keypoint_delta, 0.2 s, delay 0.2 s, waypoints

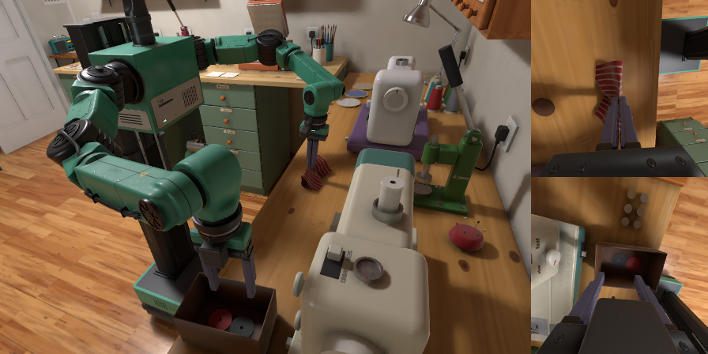R -86 432 314, 0 100 0, -97 0 26, 56. L 115 510 824, -6 100 3, -92 -6 38, 2. Camera 1330, -4 56 83, 100 7 0

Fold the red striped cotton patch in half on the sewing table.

R500501499500500500500500500 L434531531548504479556492476
